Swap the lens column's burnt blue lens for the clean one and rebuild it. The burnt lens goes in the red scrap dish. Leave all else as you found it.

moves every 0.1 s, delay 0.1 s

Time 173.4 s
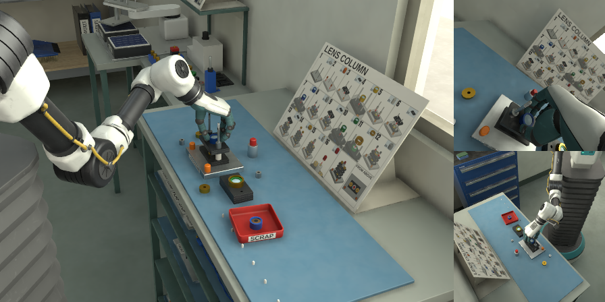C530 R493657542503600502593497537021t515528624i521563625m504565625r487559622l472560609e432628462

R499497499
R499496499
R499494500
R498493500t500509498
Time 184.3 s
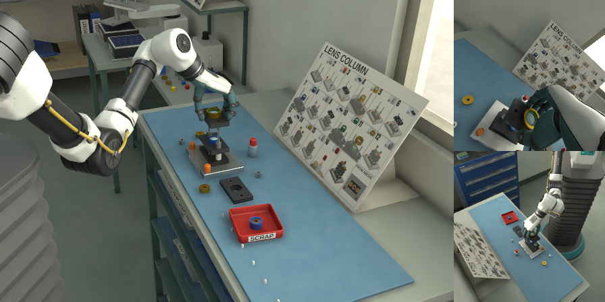C530 R492642541500600500593500538045t516517624i521576626m504576625r488576622l472573609e434625467

R499520499
hold
hold
hold
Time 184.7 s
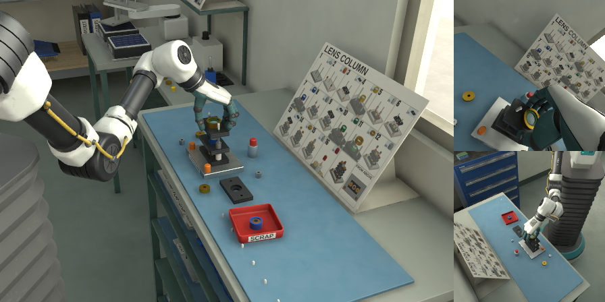C530 R492649541500600500593500538045t516516624i521576626m504576625r488576622l472573609e433626465

R499501499
R499505499
R499510499
R498511499
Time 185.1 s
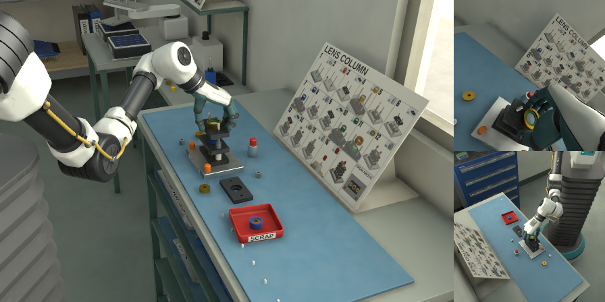C530 R492650541500600500593500538045t516517624i521576626m504576625r488576622l472573609e433627464

R498509499
R499505500t501518497i499490498m500495499r500498500
Rt500506500i500497500m500498500r500499500
Rt500499500i500501500m500501500r500501500l500501500
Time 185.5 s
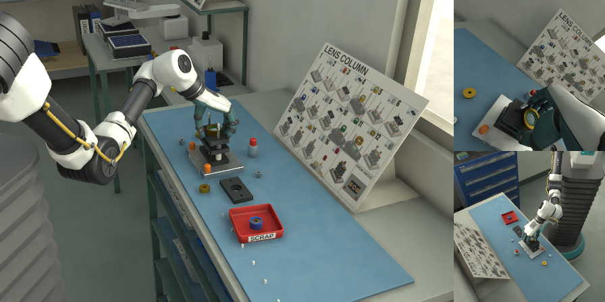C530 R492654541500600500593500538045t516516624i521576626m504576625r488576622l472573609e433627463

Rt500497500i500503500m500503500r500503500l500504500
R498499499t500496500i500505500m500505500r500505500l500506500
Rt500492500i500509500m500509500r500509500l500514500
Rt499494500i500507500m500507500r500507500
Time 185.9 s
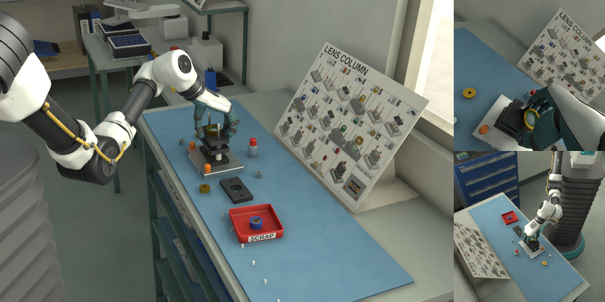C530 R492654541500600500593500538051t516513624i521579626m504579625r488579622l472576609e433627463

Rt499497500m500504500
hold
hold
R499494499
R499489499
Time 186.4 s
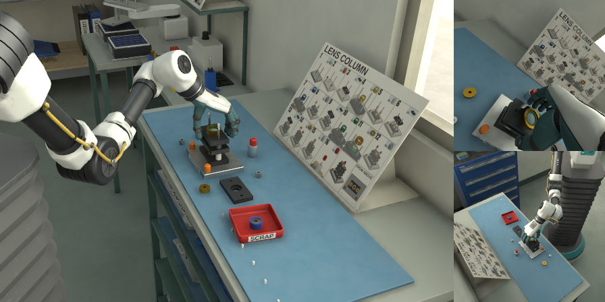C530 R492654541500600500593500538063t515508625i521586626m504586625r487586622l472588609e433627463

R499480500
R499473500
R499468500
R499469499
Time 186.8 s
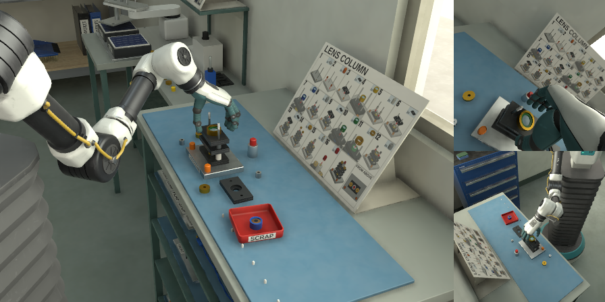C530 R492648541500600500593500538063t515508625i521586626m504586625r487586622l472588609e433626465

R499476499
R499484499
R498491500
hold
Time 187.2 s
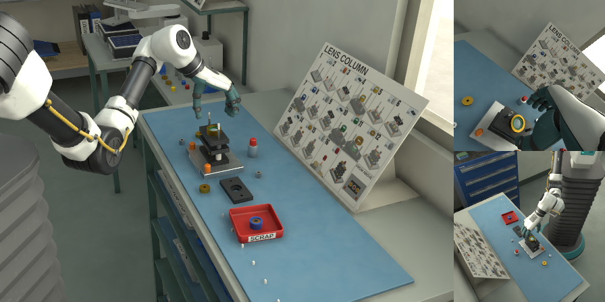C530 R492639541500600500593500538063t515508625i521586626m504586625r487586622l472588609e434624468

hold
R499499499
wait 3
Rt500498500i500503500m500501500r500499500
Rt500492501i501509501m500506501r500484496l501493501
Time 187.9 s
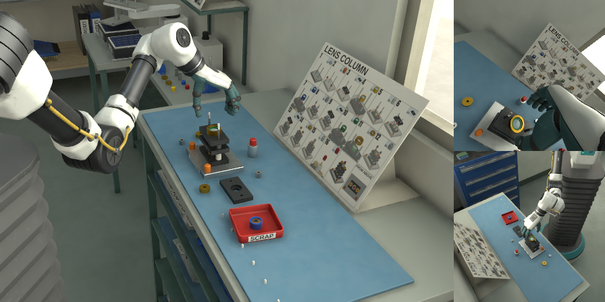C530 R492639541500600500593500538063t515508625i521586626m504586625r487586622l472588609e435624468

Rt500485500i502512501m501513501r501462478l504470496
Rt500483498i502516498m502517500r502459458l507452475
Rm502514499r503473456l505461455
Rr502491470l502482458
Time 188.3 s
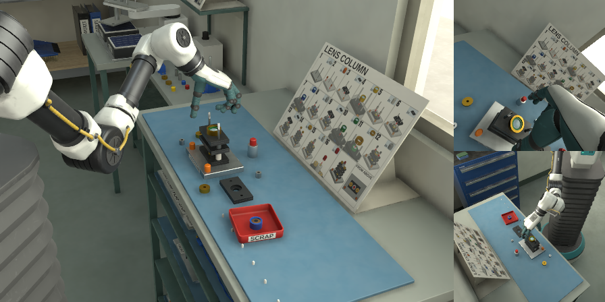C530 R492639541500600500593500538095t515492624i523602626m506601626r489544590l478546596e435624468

Rl500499475
Rr500499493l500502491
Rr500500495
R497498501500498500500t500514501i500492500m500491500r500500497
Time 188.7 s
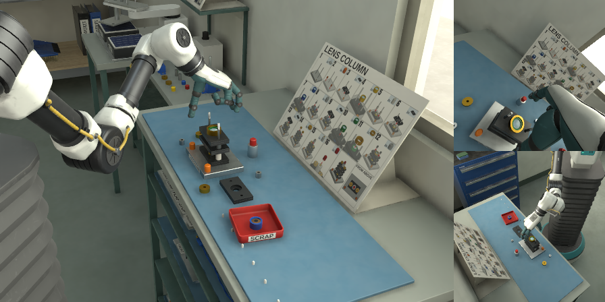C530 R492639541500600500593500538096t515488623i523603625m506606625r490540568l478539560e435624468

R493498505500494500500t500517501i500490500m500488500
R488499510500490500500t500515501i500490500m500489500
R482500514500486500500t500513500i501491499m500488500
R479502517500483500500t500514500i501489500m500488500
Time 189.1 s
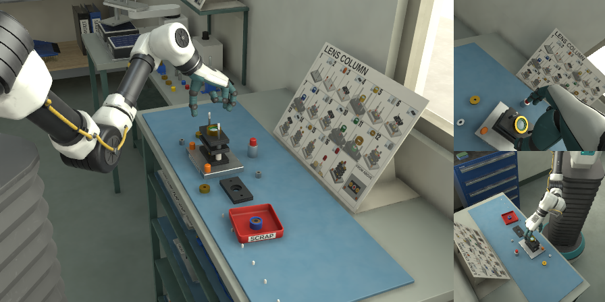C530 R490639544500600500589500546073t515505624i523592626m506594625r490540566l478539560e433624468

R478504519500481500500t500514500i500489500m500488500
R479506518500481500500t500511500i500488500m500488500
R480508517501481500500t500509500i500488500m500488500
R480510517501481500500t500508500i500488500m500488500
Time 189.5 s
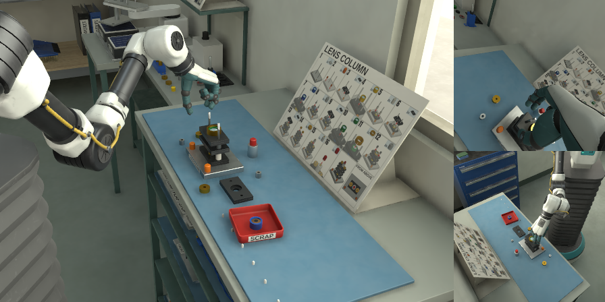C530 R482641552500600500574501567043t515520624i524578625m506578626r490540566l478539560e430623470

R481512516501482500500t500505500m500491500
R482514515500482500500t501504499i500497499m500497499r500500499l501500499
R483516514500481500500t500501500i500497500m500497500r499500500l501500500
R485518512501481500500t500503499m500497499
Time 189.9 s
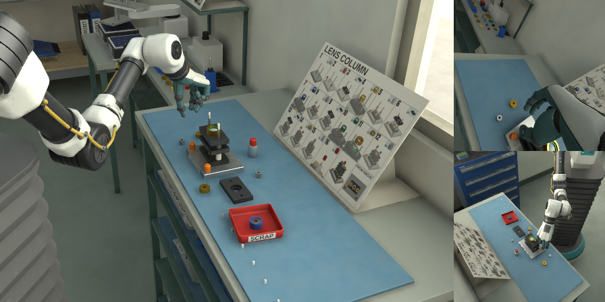C530 R475647558500600499554501584026t515527624i524568625m506568625r490540566l479539559e428623470

R487521510501481500500t501511497i499493499m500493498r500501498l500500498
R490524507500482500500t500501500i500499500m500499500r501500500l500499500
R493525505500482500500t501507499i499496499m500497499r500500498l500500499
R495524503501483500500t499496501i500501500m500502501r500500501l500500501
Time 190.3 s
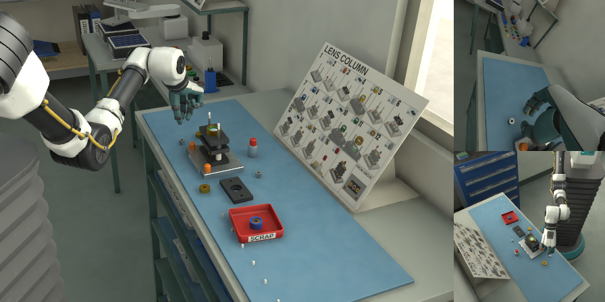C530 R470657562500600499531501595017t516532623i523564625m506564624r490540565l479539559e428624470

R497520502501487500500t500506499i500496499m500496499r500500499l500501499
R498514500501492500500t499495501i501502500m500501501r500500501l500500501
Ri501502501
R499501499500499500500
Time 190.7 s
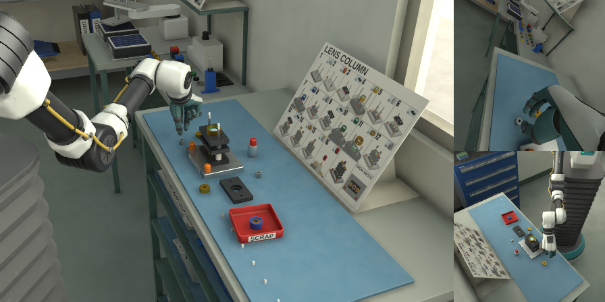C530 R469664563500600500515500599015t515533623i524563624m506563624r490540565l478539559e431624469

Rt500498501
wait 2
R498502499
R498507498
R498512498
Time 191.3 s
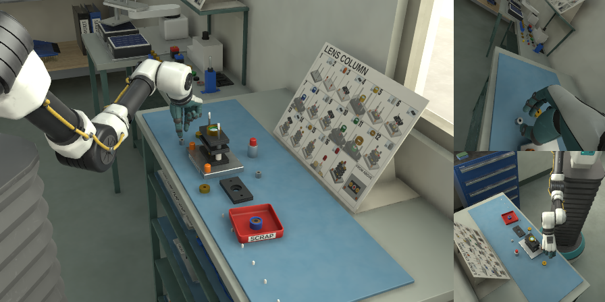C530 R469665563500600500515500599021t515529624i524565626m506564625r490540566l478539560e431624469

R498515499t500504500i500496500m500497500
R499513499t500506500i500494500m500496500
R499510499m500495500
R499504500t500505500i500494500m500495500
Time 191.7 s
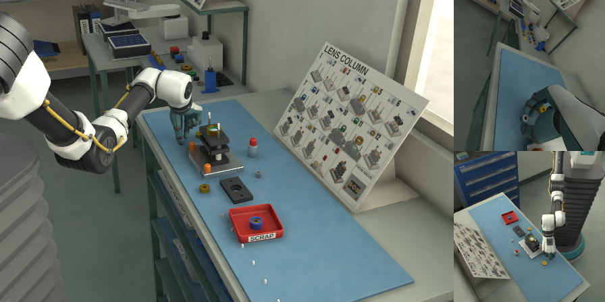C530 R469671563500600500515500599015t515532625i524562626m506562625r490540566l478539560e431624468

Rt500505500i500494500m500495500
Rt500503500i499494500m500498500
Rt500503499i499498499
R499499499t501508497i499497498m500497498r500500499l501500499
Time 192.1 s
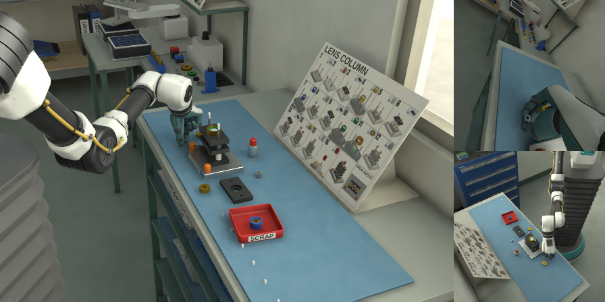C530 R469672563500600500515500599007t515535625i525556626m506558626r490540566l478539560e431624469

Rt502512496i499496498m500496498r500500497l501500497
Rt501509497i499496498m500497498
R499496499r500500497l501500497
R499492499t501507498r500500497l501501498
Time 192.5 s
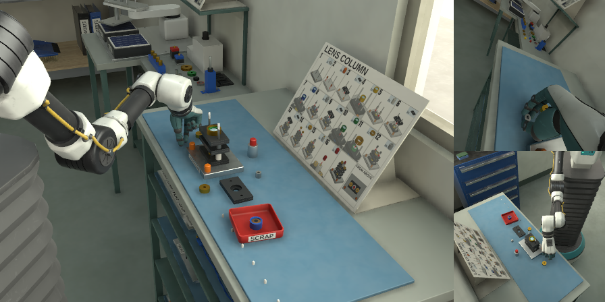C530 R469673563500600500515500599006t515537624i524557626m506558625r490540563l479539557e431624468

R499484499l501501498
R499474499r500500497l500500498
R501463498
R504454496r500501497l500500498
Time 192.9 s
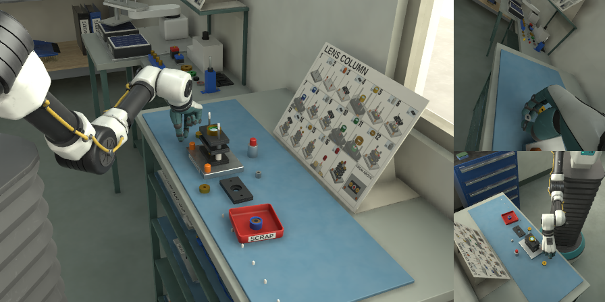C530 R469667563500600500515500599006t515537624i524557625m506558625r490540560l479540555e431624468

R507452494
R508458493t501509497m500496498l500501498
R508467492500503500500t501510496i499494498m500495498r499501499
R509474492500510500500r499501499l500501499
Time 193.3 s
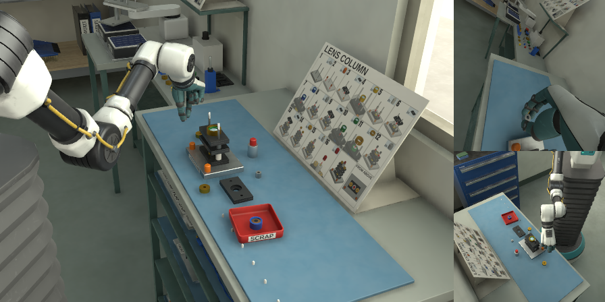C530 R472650561500600500515500599006t515537624i524557625m506558625r490541558l479540552e434623469

R508480492500516500500t501510497l500501499
R508483492499519500500m499495498r500501499
R509485492499520500500
R510486491500521499500
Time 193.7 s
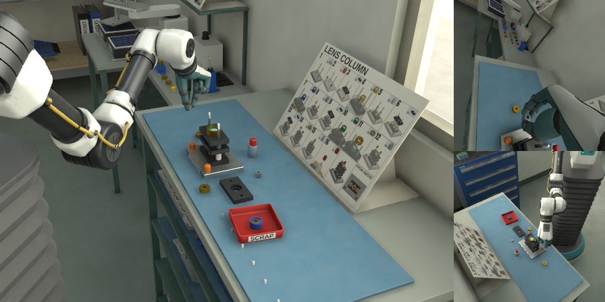C530 R476642558500600500533500594006t515537624i525557625m507558625r490542557l478541551e434623470

R511487490500521499500
R512488489500520500500
R513490489500520500500
R514492489500521500500
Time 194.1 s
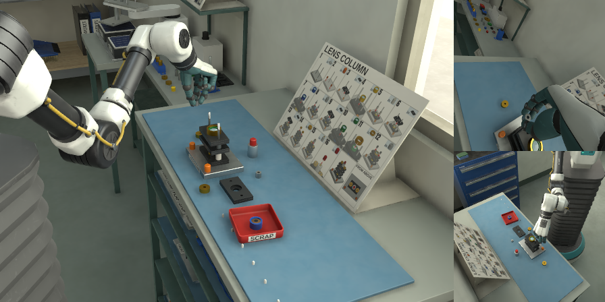C530 R481638554500600500558500581005t515537624i525557625m506558625r490542556l478541551e433622471

R513495489499521499500
R513497488499521499500
R511500489500518500500
R507504493500512500500
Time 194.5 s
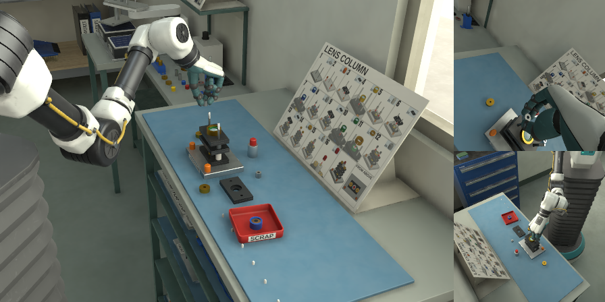C530 R487636550500600500579500561005t515537624i525557625m506558625r490542556l478541551e433622471

R503506496500506500500
hold
R499500499
hold
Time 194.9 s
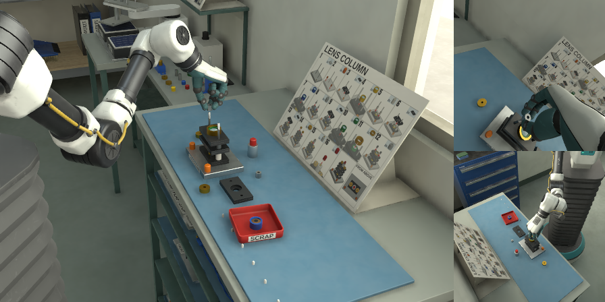C530 R489638548500600500585500552005t515537624i525557625m506558625r490542556l478541551e433622471

hold
R498500499
R498501499
R498503500
R498503500
R498504499
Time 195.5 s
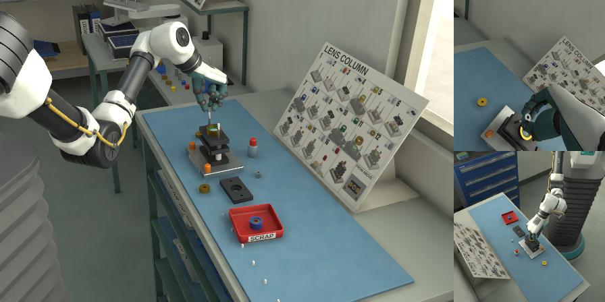C530 R489639548500600500585500552005t515537624i525557625m506558625r490542556l478541551e433622470

R499503499
hold
hold
hold
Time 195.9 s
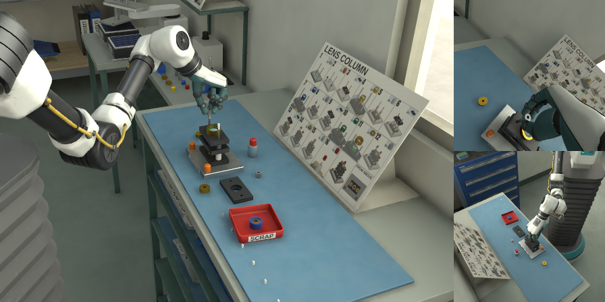C530 R489641548500600500585500552005t515537624i525557625m506558625r490542556l478541551e433623470

R498509499
R498519499
R498522499
R499517500
